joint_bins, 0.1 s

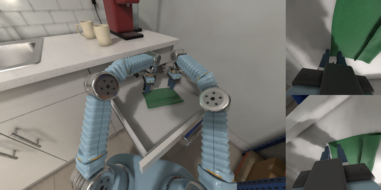R joints -5 53 35 46 -45 97 95, 637 -98 647, 0 -1 -100, -92 -40 0, 26. L joints -19 40 9 68 -28 90 -34, 561 76 649, -6 13 -99, -91 -40 0, 26. Torso joints 184. Camera 55 14 1092, 71 12 -69, 17 -99 0

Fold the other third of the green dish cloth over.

129 128 128 130 128 126 128 71 128 128 128 130 128 126 128 71 128
